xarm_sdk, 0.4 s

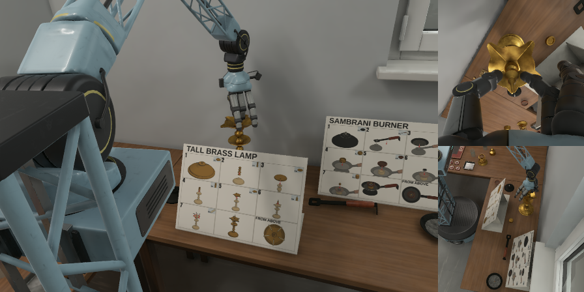R 833 -114 283, -1 0 -100, -87 -50 1, 36, tips 0 -29 176, 30 100 174, 0 30 179, -30 100 174. Camera -279 -336 805, 83 23 -50, 22 -97 -7
arm.set_servo_cartesian([833.0, -114.3, 283.4, 179.7, 0.4, -60.1])
arm.set_gripper_position(198)
arm.move_thumb(0.0, -29.2, 175.6)
arm.move_index(30.3, 99.9, 173.6)
arm.move_middle(0.0, 29.6, 178.6)
arm.move_ring(-30.3, 100.3, 174.0)

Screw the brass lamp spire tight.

arm.set_servo_cartesian([833.3, -116.0, 283.6, 179.6, 0.4, -57.0])
arm.set_gripper_position(222)
arm.move_thumb(0.0, -32.3, 175.5)
arm.move_index(30.3, 122.3, 158.9)
arm.move_middle(0.0, 30.2, 177.7)
arm.move_ring(-30.3, 122.1, 159.2)
